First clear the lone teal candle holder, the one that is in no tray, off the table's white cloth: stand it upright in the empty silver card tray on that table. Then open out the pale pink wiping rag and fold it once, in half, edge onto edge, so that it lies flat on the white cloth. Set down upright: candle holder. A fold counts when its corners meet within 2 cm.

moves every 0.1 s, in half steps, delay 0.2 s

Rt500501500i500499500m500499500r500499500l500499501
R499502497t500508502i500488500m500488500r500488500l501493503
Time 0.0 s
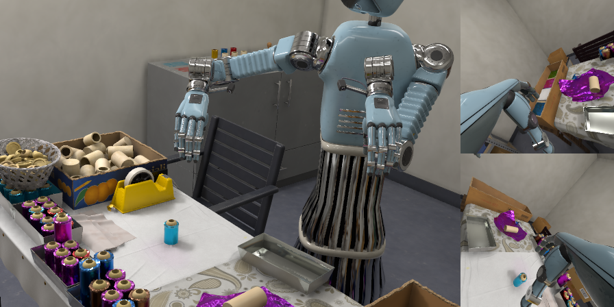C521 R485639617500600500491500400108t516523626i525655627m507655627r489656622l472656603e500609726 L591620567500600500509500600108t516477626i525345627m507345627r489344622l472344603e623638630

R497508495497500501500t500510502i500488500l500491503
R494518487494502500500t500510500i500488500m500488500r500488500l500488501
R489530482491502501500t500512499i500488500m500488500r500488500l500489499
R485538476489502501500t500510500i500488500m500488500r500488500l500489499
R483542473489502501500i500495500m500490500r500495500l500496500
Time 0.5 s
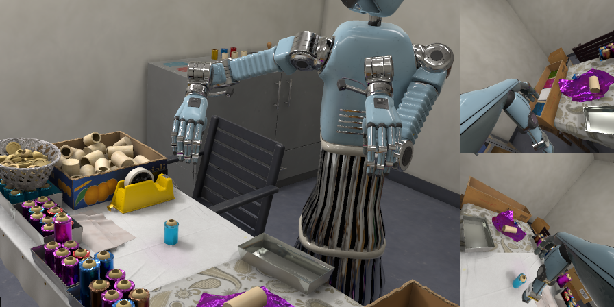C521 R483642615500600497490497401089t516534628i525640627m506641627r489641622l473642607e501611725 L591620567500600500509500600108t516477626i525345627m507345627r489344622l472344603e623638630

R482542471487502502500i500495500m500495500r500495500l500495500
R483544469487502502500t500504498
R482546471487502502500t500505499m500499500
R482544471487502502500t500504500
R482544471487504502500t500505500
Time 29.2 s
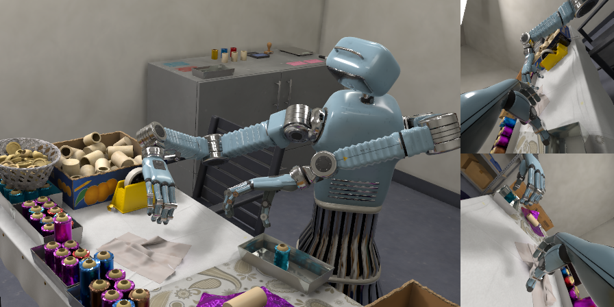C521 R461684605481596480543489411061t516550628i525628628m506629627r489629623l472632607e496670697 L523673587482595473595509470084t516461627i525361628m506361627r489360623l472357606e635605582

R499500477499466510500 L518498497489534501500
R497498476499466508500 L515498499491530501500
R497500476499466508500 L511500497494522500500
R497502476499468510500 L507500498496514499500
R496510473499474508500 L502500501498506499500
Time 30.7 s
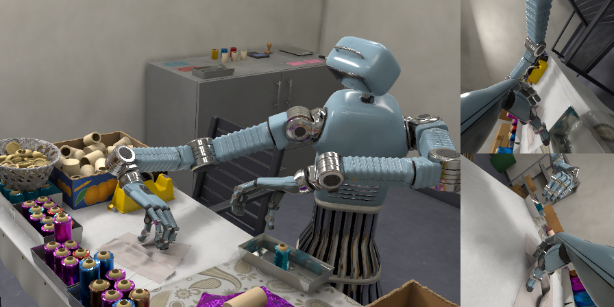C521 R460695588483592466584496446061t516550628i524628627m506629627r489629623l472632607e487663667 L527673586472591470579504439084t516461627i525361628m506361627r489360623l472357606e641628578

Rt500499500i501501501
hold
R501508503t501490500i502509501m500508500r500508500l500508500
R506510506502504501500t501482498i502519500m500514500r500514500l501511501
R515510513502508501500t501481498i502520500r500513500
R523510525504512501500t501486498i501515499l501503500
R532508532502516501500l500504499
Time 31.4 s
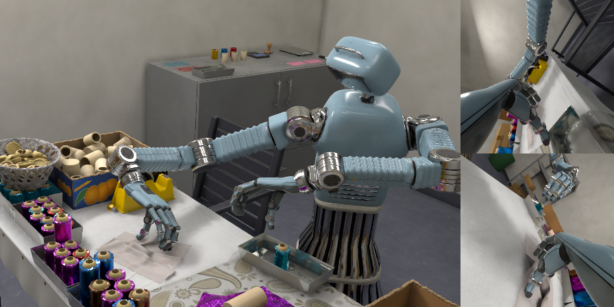C521 R461695588482592466583495445086t516538627i525641627m507639628r489640623l472642607e488664668 L527673586472591470579504439084t516461627i525361628m506361627r489360623l472357606e641628578

R538508538502520501500t501500501i500500501m500499500r500496500l500499499
R540506538502520501500t500510503i500492502m500497500
R540506538502520501500t500516503i500486503m500495500
R540508538501520498500t501517502i500485503m500495500 L501500498
R539508540501520498500t501510501i501490502m500497500r500499500e537516571
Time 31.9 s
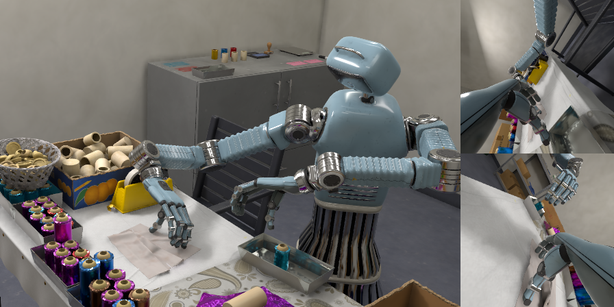C521 R469696597476592470573497432094t515533627i524648627m506640627r489640623l473642607e493671686 L527673586472591470579504439084t516461627i525361628m506361627r489360623l472357606e641628578

R539510540503520499500t501501500i501497501r500498500l500499500
R541510541504518499500t501498499i502498499m500498500r500493500l500494500
R540510538504518501500t501496499i502499499
R538510538502518501500i502499500
R535508535503516499500t501499500i502498501m500499500r500498500l499498500
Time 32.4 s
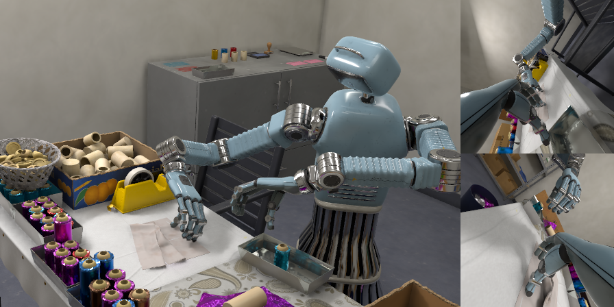C521 R479695607471592475558496419078t515543628i523640627m506636627r489635623l473637607e504676704 L527673586472591470579504439084t516461627i525361628m506361627r489360623l472357606e641628578

R525508525503512499500
R516504516503506499500 L497500503
R508496509504502499500i501498501 L488504511
R503484503 L474510521
R495468496503500497500t500494499i501504500m500508500r500512500l500512499 L456514532e457494509
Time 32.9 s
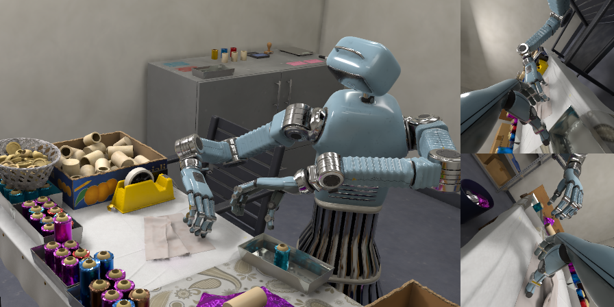C521 R486695613468592479548496412079t515542628i524639627m506634627r489632623l472634607e513678714 L527673587472591470579504439084t516461627i525361628m506361627r489360623l472357606e641628578

R487464487505500491500t500504500i500496500m500496500r500499500l500500499 L441518544e442492515
R477474475509500484500t500504500m500495500 L434522552
R467484466513502481500i500496500m500495500r500496499l501495500 L432522553
R464492461514502477500t500505500i500496500m500498500r500498500l500498500 L432522553
R466492462513502479500i500496499m500498500r500499500l500499500 L434524554
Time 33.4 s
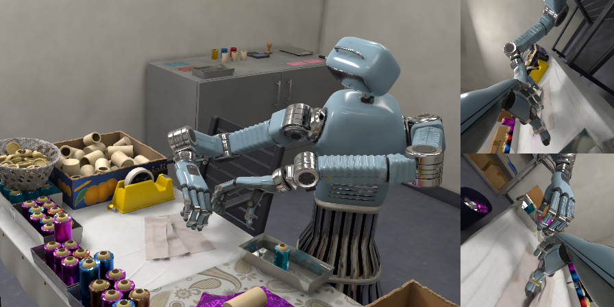C521 R482689610476596485548498412073t516544628i525635628m506632627r489632623l472635606e505672710 L512678597473592470579504439084t516461627i525361628m506361627r489360623l472357606e628627581

R478490470509500484500t500501500i501502499m500499500 L436530555e431508538
R493484477505500491500t500501500i501502499m500499500 L441534556l502492497
L449524540l501498499
L460522533
R502500501 L471516524
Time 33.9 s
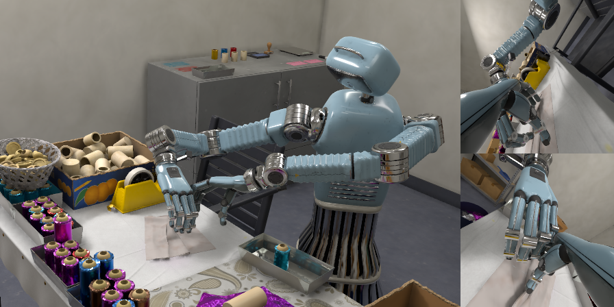C521 R476688602492599494547499412067t516547628i525632627m506631628r489631623l472634606e494665697 L495685610473591470579504439084t516461627i525361628m506361627r489360623l473358606e610630590

L480510515l498498499
Rt501500500
Ll498499500
hold
Ll498500500
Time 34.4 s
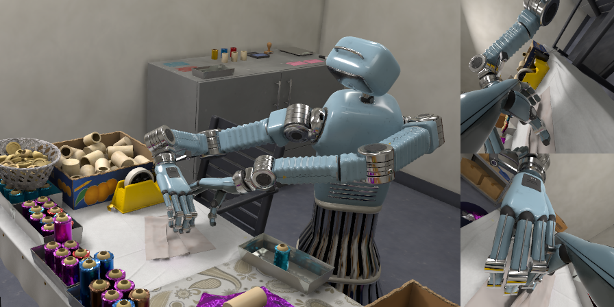C521 R476688602492599494547499412066t516548628i525631627m506630628r489631623l472634606e494665697 L490688615472591470579504438084t516461627i525361628m506361627r489360623l473357606e603634595

Le500506500
Rt500499500 Le502516501
Le502524501
R499500502499502502500 L501498498
R492502499500508500500 L504498493
R480500498500516500500 L513496487499498497500
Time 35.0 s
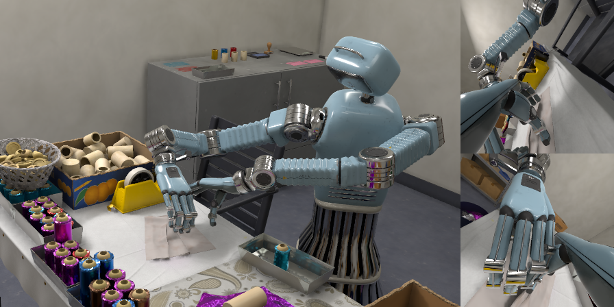C521 R476688602492599494547499411066t516547628i525631627m506630628r489631623l472634606e494665697 L490688615472591470579504438084t516461627i525361628m506361627r489360623l472357606e603637595

R465500497501524498500 L519496481e517502487
R456500494501532498500 L525494477499498497500
R450502492501536496500 L525494475l501500500
R452502493499534496500t500501500 L525494477499498497500
R462510494501528498500 L521496482
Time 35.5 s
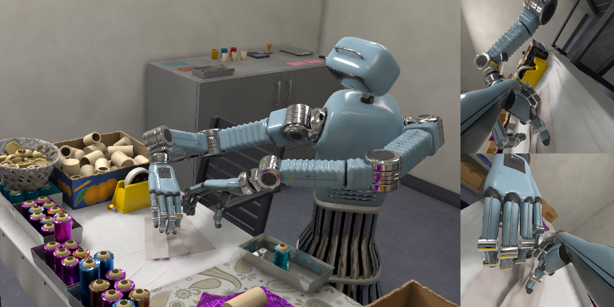C521 R468688601493600497530499405066t516547628i525631627m506630628r489631623l472634606e494665697 L493687611473591469579502439084t516461627i525361628m506361627r489360623l471357606e607637592

R474518496500520500500 L513498487
R487526500 L506498494
R497530501
R500524500
R503514499
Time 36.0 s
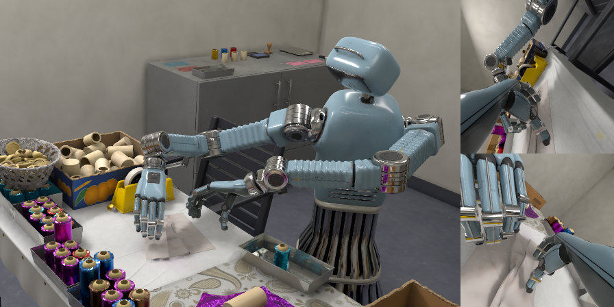C521 R459693600495600499509499400066t516548628i525631627m506630628r489631623l472634606e494666697 L497686606475591468580501440084t516461627i525361628m506361627r489360623l472357606e611636590

R505506497500496500500 L499500504
R509502497500492500500 L492502510
R517502493500484500500 L484504516
R522502490500478500500 L481506519
R525504487500476500500t500499500 L479506520
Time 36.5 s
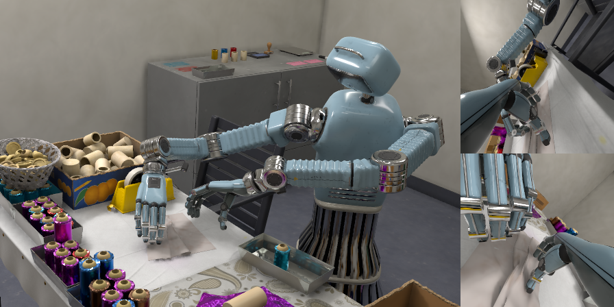C521 R460695599494600498513499401066t516548628i525630627m506630628r489631623l472634606e495667697 L496687608475591468580501440084t516461627i525361628m506361627r489360623l472357606e610636590

R527502488500476500500 L478506522
R525502489500476500500 L478504522
R522502490500478500500 L481504519
R518502491501484498500t501501500 L487504515
R512502496501490498500 L493502508
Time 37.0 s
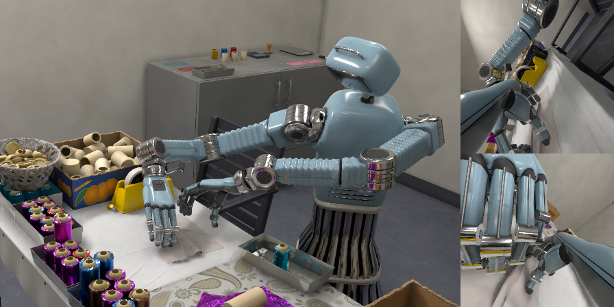C521 R467695596495600497534499406067t516547628i525630627m506630628r489631623l472634606e493667692 L490688613475591468580501440084t516461627i525361628m506361627r489360623l472357606e604637595

L497500503
hold
Ri500499500
R502504501
L501500498
L500506494500502500500
L500514487
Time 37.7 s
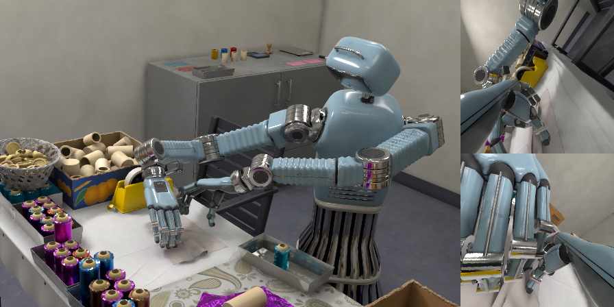C521 R468695595495600497540499408066t516548628i525630627m506630628r489631623l472634606e492667689 L489689615475591468580501440084t516461627i525361628m506361627r489360623l472357606e602638597

R502502501 L499520485500502500500e496506505
L500522487e494500504
Ri501500500 L501522492e497506503
Rt500501500 L501522496
L500516500
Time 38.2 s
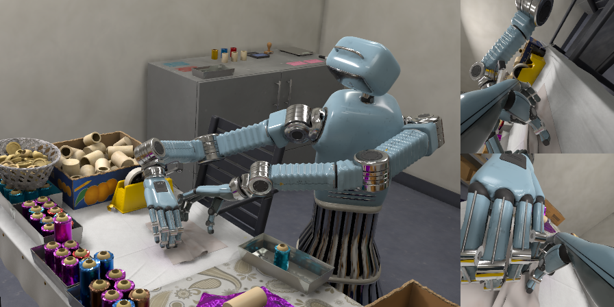C521 R468695595495600497540499408066t516548628i525630627m506630628r489631623l472634606e492667689 L488694612474591468579501439084t516461627i525361628m506361627r489360623l472357606e601640598

Ri500501501 L500514500
L500514500
hold
R500504500i499500500 Li502499501
Rt501500500
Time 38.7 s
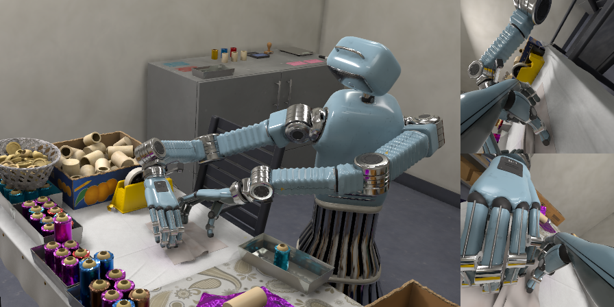C521 R469695595495600497540499408065t516548628i525630628m506630628r489631623l472634606e492667689 L488695612473591469579503439084t516461627i524361627m506361627r489360623l472357606e601642598

R499504497
R492504493499498502500t501499500
R485504487499496504500 Li503499502
R476504477498492506500
R466504470497490508500t499500500 Lt500501499
R461504466495490509500i500501500
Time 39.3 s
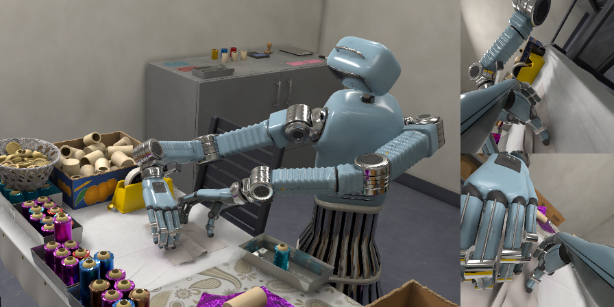C521 R467695593494600496542499409066t517548628i525630628m506630628r489631623l472634606e491666687 L488695612472591469579503439084t516461627i524361627m506361627r489360623l472357606e602642598

R459504465494490511500 Li502498501
R459504465494490513500t499500500 Lt500501500
R459504463491490514500 L500514500
R459504463489490515500
R459506463487490519500i500499500
